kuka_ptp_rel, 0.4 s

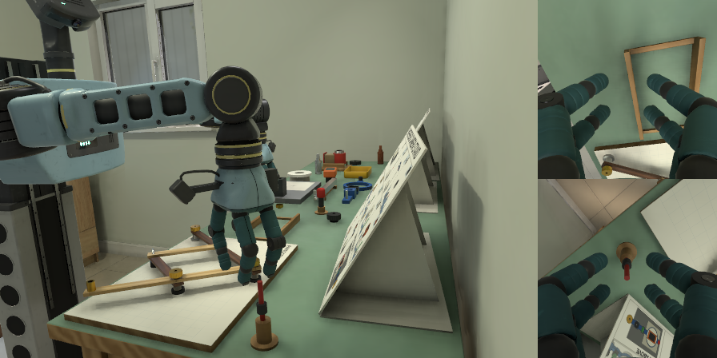R joints 87 42 -81 52 -97 94 55, 600 -373 114, 0 0 -100, -70 71 0, 35, tips 19 -26 131, 19 26 131, -19 26 131, -19 -27 131. L joints 79 49 -81 103 -97 92 33, 477 195 79, 0 0 -100, 94 -35 0, 36, tips 18 26 131, 19 -26 131, -19 -26 131, -19 26 131. Torso joints 629. Base. Camera 743 -838 326, -22 96 -20, 98 21 -5

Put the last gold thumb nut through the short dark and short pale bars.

R: PTP_REL {A1 0.00, A2 -0.03, A3 0.00, A4 -0.07, A5 0.00, A6 -0.01, A7 -0.04}
R: GRIP(35.2)
L: PTP_REL {A1 -0.54, A2 2.15, A3 0.37, A4 0.13, A5 -0.32, A6 -0.07, A7 6.02}
L: GRIP(35.8)
